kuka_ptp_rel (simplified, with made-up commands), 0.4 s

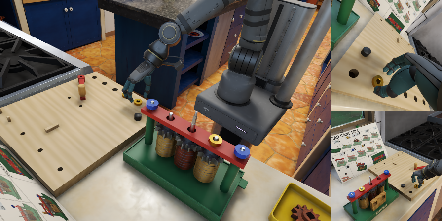R joints -14 2 -45 128 39 18 -50, 427 -168 55, 1 0 -100, 97 -25 0, 39, tips 13 13 105, 18 65 105, 4 65 106. Torso joints 532. Base. Camera 846 267 471, -63 -48 -61, -67 74 11

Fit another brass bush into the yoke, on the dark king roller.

PTP_REL {A1 1.73, A2 2.09, A3 1.57, A4 0.55, A5 7.96, A6 -0.83, A7 -7.32}
GRIP(40.5)
